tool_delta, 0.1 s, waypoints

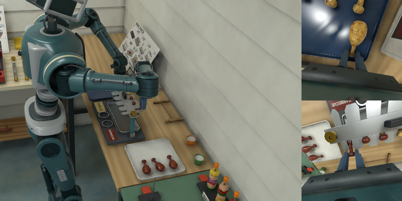R 56 1040 1491, 6 100 2, -35 0 94, 20. L -76 1192 1813, -1 100 5, 95 -1 30, 20. Base. Camera 1209, 5 56 83, 100 -9 0

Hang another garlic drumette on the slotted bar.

R533501496499485501498 L499500501501501500497 B500500500
